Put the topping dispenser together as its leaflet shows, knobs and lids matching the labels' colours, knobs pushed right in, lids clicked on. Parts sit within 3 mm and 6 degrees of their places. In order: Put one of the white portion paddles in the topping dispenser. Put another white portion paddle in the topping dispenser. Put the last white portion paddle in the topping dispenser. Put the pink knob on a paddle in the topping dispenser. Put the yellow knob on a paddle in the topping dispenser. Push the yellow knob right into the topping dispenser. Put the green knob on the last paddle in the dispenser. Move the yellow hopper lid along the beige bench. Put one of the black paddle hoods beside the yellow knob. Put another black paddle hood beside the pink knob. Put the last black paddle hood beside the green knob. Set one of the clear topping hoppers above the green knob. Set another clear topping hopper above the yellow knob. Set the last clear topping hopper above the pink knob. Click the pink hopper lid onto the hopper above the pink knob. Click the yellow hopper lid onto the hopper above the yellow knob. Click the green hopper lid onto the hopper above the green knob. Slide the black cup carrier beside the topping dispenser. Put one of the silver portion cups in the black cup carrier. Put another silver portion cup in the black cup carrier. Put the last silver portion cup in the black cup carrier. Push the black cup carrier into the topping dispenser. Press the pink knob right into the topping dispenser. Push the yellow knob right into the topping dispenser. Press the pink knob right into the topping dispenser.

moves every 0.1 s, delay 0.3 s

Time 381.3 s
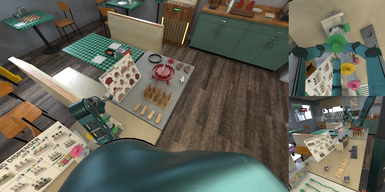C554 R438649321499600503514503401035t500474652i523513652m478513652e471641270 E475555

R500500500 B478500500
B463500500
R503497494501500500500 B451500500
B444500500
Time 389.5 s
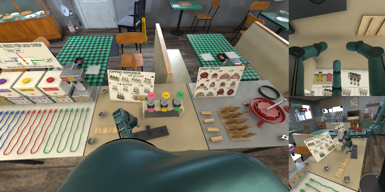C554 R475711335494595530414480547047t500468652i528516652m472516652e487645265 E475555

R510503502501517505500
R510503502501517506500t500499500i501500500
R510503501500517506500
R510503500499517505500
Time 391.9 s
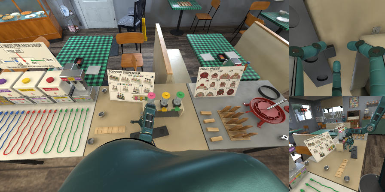C554 R502716334502598518554484583051t500466652i529517652m471517652e499643274 E475555

R507500500498511502500
R504501499498507501500
hold
R500500500500501500500
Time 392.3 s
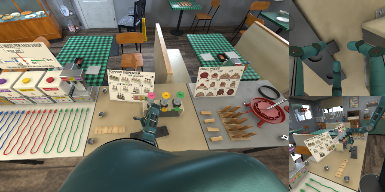C554 R505716333502599513570489571051t500466652i529517652m471517652e501642276 E475555

hold
hold
R500501500499500500500
R500502500
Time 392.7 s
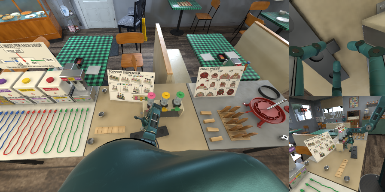C554 R506717333502599512573490568051t500466652i529517652m471517652e502642276 E475555

R500505501498500500500
R501508500496500500500
R501509501496500501500
R500508502497500501500
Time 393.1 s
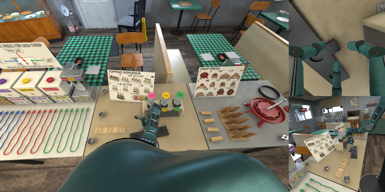C554 R506717333502599511573491568051t500466652i529517652m471517652e502642277 E475555

R500508502497500501500
R500508501497500500500
R501508501497500500500
R501507500497500501500
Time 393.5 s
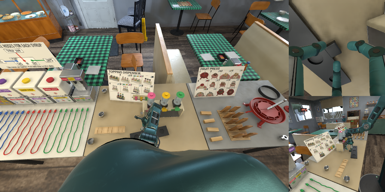C554 R506722334501600505573496568051t500466652i529517652m471517652e504638283 E475555

R501505500498500501500
R500504500498500500500
hold
hold
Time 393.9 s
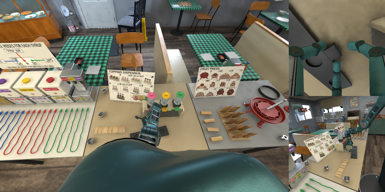C554 R507724334500600501573499568051t500466652i529517652m471517652e505636288 E475555

hold
R500500499
hold
R500500499t500504499i495497499m505497499
Rt500508498i490494497m510494497
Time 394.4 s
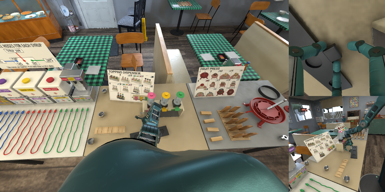C554 R506725334500600499573500568051t500466652i529517652m471517652e505634290 E475555

R500500499t500512496i485491494m515491494
R500500499t500512496i486492494m515491494
R500500499t500508498i493496498m510494497
Rt500506499i501500501m507496498
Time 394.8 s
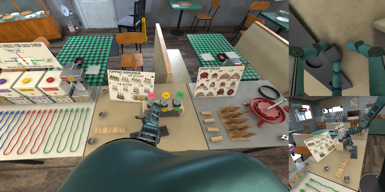C554 R506725333500600499573500568043t500469652i526515651m474515652e505635290 E475555

Rt500504499i506503503m504498499
Rt500502499i507504503m502499499
Rt500501500i506504503m501499500
Ri505503502m501500500
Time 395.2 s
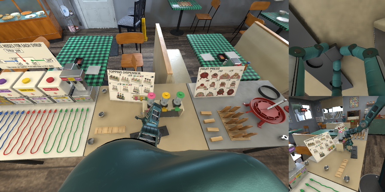C554 R506725333500600499573500568031t500471651i515508647m477513651e505635289 E475555

Rt500501500m500500501
Rt500505499i498499499m505497498
Rt500511497i490494496m513493495
Rt500516494i482490491m520488490
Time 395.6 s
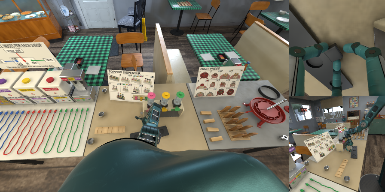C554 R506725333500600499573500568038t500470652i522512651m476514652e505635289 E475555

hold
Rt500518493i489494495m521488490
Ri492495497
hold
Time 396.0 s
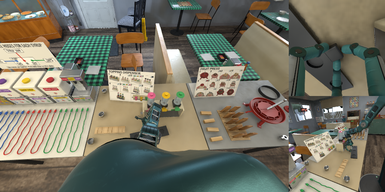C554 R506725333500600499573500568031t500472652i515508648m477513651e505635290 E475555

Rt500515494i495497498m518489491
Rt500512496i498499500m515491494
hold
Ri498499499m515490494
R500499500m515490493
R501498500
R501496500
R501494500m515490493
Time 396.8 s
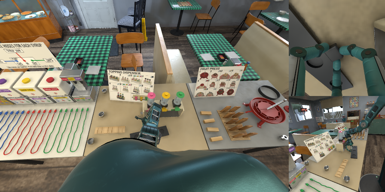C554 R506725333500600499573500568030t500472652i513508648m477513652e505635289 E475555

R501494499m515490493
R501495500m515490493
R500496500m515490493
Rm515489493
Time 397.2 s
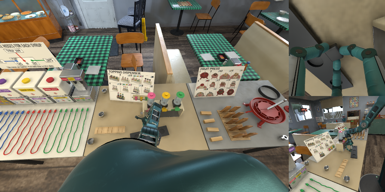C554 R507724333500600499573500568030t500472652i513508648m477513652e505636288 E475555

Rm514489493
R500498500t500514495i497499499m515489492
Rt500516494i495498498m518487491
Rt500517493i493497497m520486489
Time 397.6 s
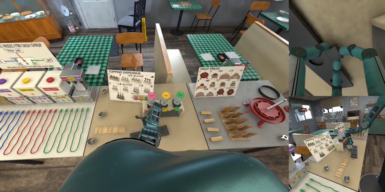C554 R507722333500600500573500568030t500472652i513507648m477513652e505636287 E475555

Rt500518492i492496496m521485488
R501500500m521485488
R503501499499499500500i493497497m520485488
R508501498500498500500i493497497m520485488
R513502497500497500500i493497497m520485488
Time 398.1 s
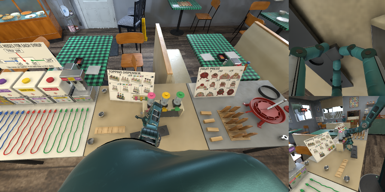C554 R507722333500600500573500568029t500473652i512507647m477513652e505636287 E475555

R517503495500495500500i493497497m520485489
R519502494500494500500i493497497m520485489
R519502494499493500500m519485489
R519501495499492499500m519485489
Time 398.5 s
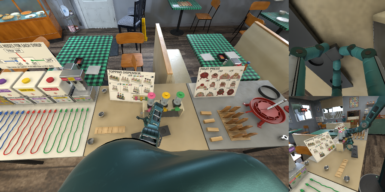C554 R510723332500600499571500570029t500473652i513507648m477513652e506636287 E475555

R519500495500492499500i492497496m519485489
R519501495500491500500i492497496m520484489
R518501495500490500500i492497496m519484489
R517500495500490500500i492497496m519484489
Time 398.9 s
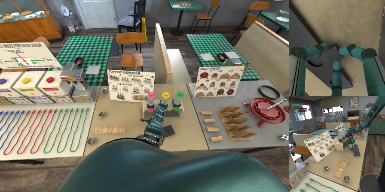C554 R518724330500600499564500577029t500473652i513507648m477513652e510634289 E475555

R515499495500490500500i492497496m519484489
R513499496500490499500i493497497m519484489
R512499496500490499500i493497497m519484489
R511499495500490500500i493497497m519484489
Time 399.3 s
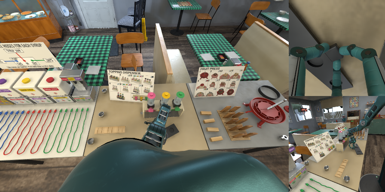C554 R526724328500600500552500585029t500473652i513507648m477513652e513633291 E475555

R510499494500490500500m519484489
R510499494500489500500t499518493i493497497m519484489
R509498494499490499500t499518493i493497497m519484489
R508498495499490499500t499518493i493497497m519484489
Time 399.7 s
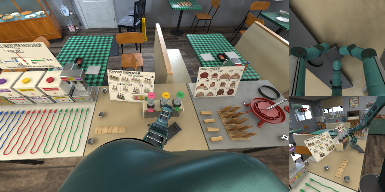C554 R531724326500600500539500592029t500473652i513507648m477513652e515632290 E475555

R507499496500490500500t499518492i493498496m519484488
R507499495500490500500t499518492i493498496m520483488
R507499493500490500500t499518492i493498496m519483488
R506500493500490499500t499518492i494498497m519484489
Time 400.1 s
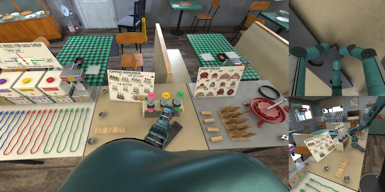C554 R535723323501600499525501597029t500473652i513507648m477513652e515633289 E475555

R504500494500490499500i494498498m519484489
R503499494500490500500t499518493i494498498m519484489
R503499494500490500500t499518493i494498498m519483489
R504500495500490500500t499518492i494498497m519483488
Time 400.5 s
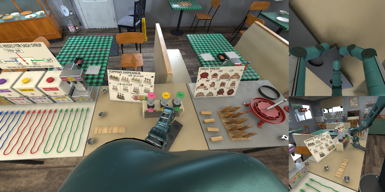C554 R538723321500600500510500600029t500473652i513507648m477513652e514635286 E475555

R504500495500490499500t499518492i494498497m519483488
R503500494500490499500t499518492i494498497m519483488
R502500494499490500500t499518493i494498498m519483489
R502500495499490500500t499518493i494499498m519483489
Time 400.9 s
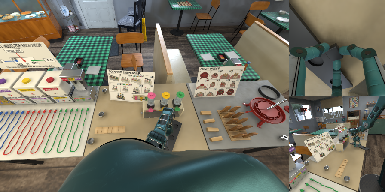C554 R540723318500600500495500600029t500473652i513507648m477513652e512637282 E475555

R502500496500492500500t499518493i494499498m519483489
R501500497500495499500t499518492i494499497m519483488
R501500498500497499500t499518492i494499497m519483489
R501499499500499500500t499518492i494499497m519483488
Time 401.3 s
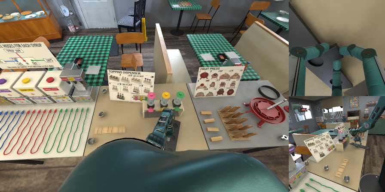C554 R541723316500600499480501598029t500473652i513507648m477513652e511639279 E475555

Rt499518492i495499498m519483489
Rt499518492i495499498m519483489
Rt499518492i495499498m518483489
R500500500500499500500t499518492i495499498m518483489
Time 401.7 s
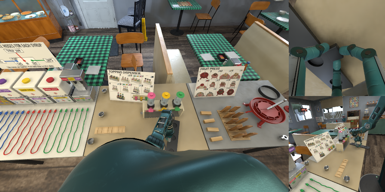C554 R541724315501600499475501597029t500473652i513507648m477513652e510640278 E475555

R500500499500498500500t499518492i495499498m518483489
R501500497500495500500t499518492i495499498m518483489
R501500495500493500500t499518492i495499498m518483489
R501501494500491500500t499518492i495499498m518483489
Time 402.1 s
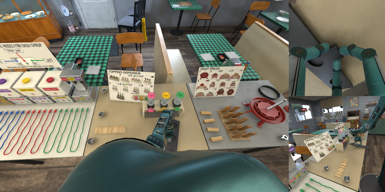C554 R542724315500600499474501597029t500473652i513507648m477513652e510640278 E475555

R502501494500489500500t499518492i495499498m518483489
R502500494500488500500t499518492i495499498m518483489
R501499494500489499500t499518492i495499498m518483489
R500499494500489499500t499518492i495500498m518483489
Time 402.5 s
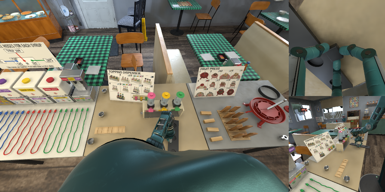C554 R542724313500600500463500593029t500473652i513507648m477513652e509641275 E475555

R500500494500489500500t499518492i495500498m518483489
R500500494500489500500t499518492i495500498m518483489
R500500494500489500500t499518492i495500498m518483489
R500500494500488500500t499518492i495500498m518482489
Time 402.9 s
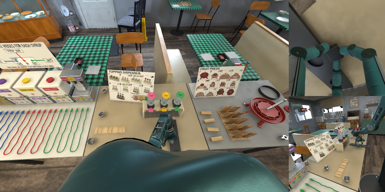C554 R543724310501600500448501585029t500473652i513507648m477513652e506643270 E475555

R499500494500488500500t499518492i495500498m518482488
R498501493500489500500t499518492i495500498m518482488
R498501494500489499500t499518492i496500498m518482488
R498500494500489500500t499518492i496500498m518482489
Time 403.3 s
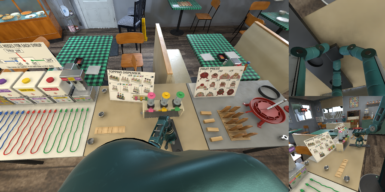C554 R543724308500600500434500575029t500473652i513508648m477513652e504645266 E475555

R499499495500489500500t499518492i495500498m518482489
R500500495500489500500t499518492i495500498m518482489
R500500496500488500500t499518492i495500499m518482489
R500500496500488500500t499518492i496500499m518482489
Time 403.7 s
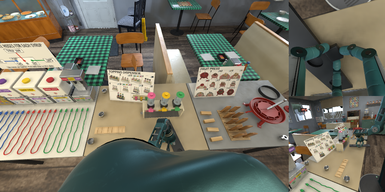C554 R542724305500600500422501562029t500473652i513508648m477513652e501646259 E475555

R500500496500489500500t499518493i496500499m518482489
R499500496500489500500t499518492i495500498m518482489
R499499497500489500500t499518492i495500498m518482489
R499499497500489500500t499518492i495500498m518482489
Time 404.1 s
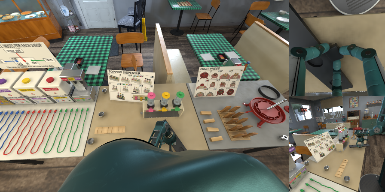C554 R542724303500600500413500549029t500473652i513508649m477513652e499647256 E475555

R499499498500489500500t499518492i495500498m518482489
R498499499500489500500t499518492i495501498m518482489
R498500500501489500500t499518492i495501498m518482489
R497500501501488500500t499518492i496501498m518482489
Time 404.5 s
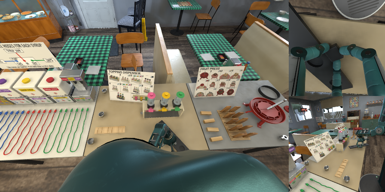C554 R542724302500600499406500534029t500473652i513508649m477513652e497647252 E475555

R497499502500488500500t499518493i496501499m518482489
R497499502500489500500t499518493i495501499m518482489
R498500503500489500500t499518492i495501499m518482489
R498500504500489500500t499518492i495501498m518482489
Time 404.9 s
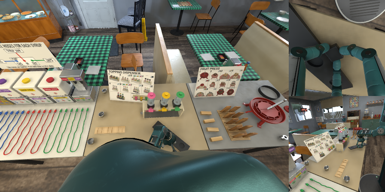C554 R541724302500600500402500518029t500473652i513508648m477513652e496648249 E475555

R499500504501489500500t499518492i495501498m518482489
R499500504501489500500t499518492i495501498m518482489
R499499504500489500500t499518492i495501498m518482489
R500499505500488500500t499518493i495501499m518482489
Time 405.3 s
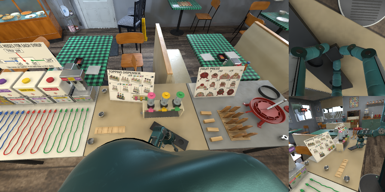C554 R540724303500600500400500501029t500473652i513508648m477513652e495648247 E475555

R500500506500488500500t499518493i495501499m518482489
R500500507500489500500t499518492i495501499m518482489
R500499508500489500500t499518492i495501498m518482489
R500499509501489500500t499518492i495501498m517482489
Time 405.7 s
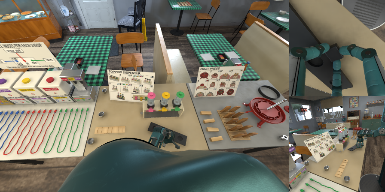C554 R540724306500600500402500482029t500473652i513508649m477513652e494648246 E475555

R501500510501489500500t499518492i495501498m517481489
R501500511500489500500t499518492i495502498m517481489
R501499512500489500500t499518492i495502498m517481489
R501499514500489500500t499518492i495502498m517481489
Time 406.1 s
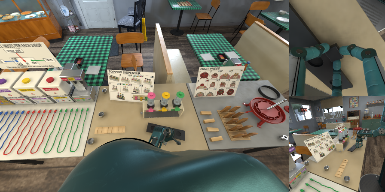C554 R540724309500600500405500468029t500473652i513508648m477513652e495648247 E475555

R502499517500490500500t499517492i495502499m517481489
R502499518500492500500t499517492i495502499m517481489
R501499518501494500500t499517492i495502499m517481489
R500500515501496500500t499518493i495502499m517481489
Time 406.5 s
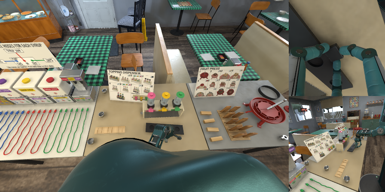C554 R540724315500600500412500453029t500473652i513508648m477513652e496648249 E475555

R499500510500498500500t499518493i495502499m517481489
R499499506500499500500t499518493i495502499m517481489
Rt499518492i495502498m517481489
Rt499518492i495502498m517481489
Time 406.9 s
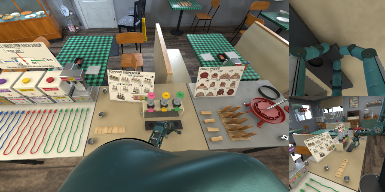C554 R541724322500600500416500446029t500473652i513508649m477513652e499647255 E475555

Rt499518492i495502498m517481489
Rt499518493i495502499m517481489
R500500501t499518493i495502499m517481489
R500501502501500500500t499518492i495502499m517481489
R499501505503500500500t499518493i495502499m517481489
R499502506504500500500t499518493i495502499m517481489
